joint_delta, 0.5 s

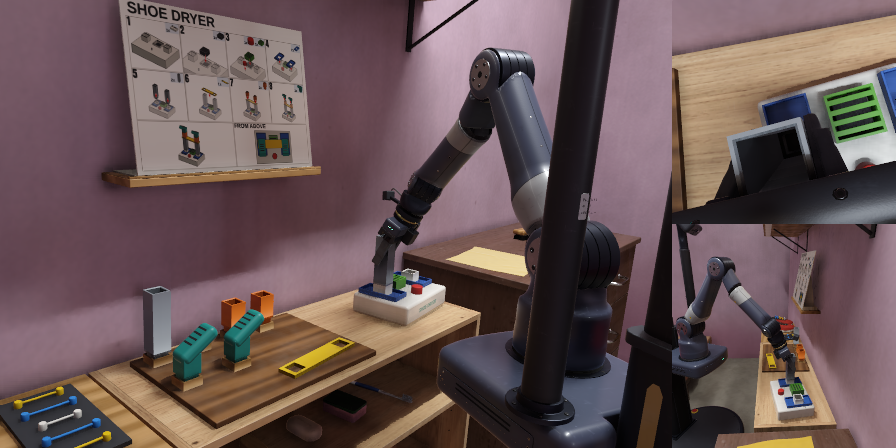R joints 2 42 88 31 29 -59, 609 40 871, 40 24 -88, 53 -85 0, 37. Torso joints 465. Base. Camera -557 690 1227, 89 -40 -20, -40 -92 5

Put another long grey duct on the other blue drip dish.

R499502499500499500526 B500500500
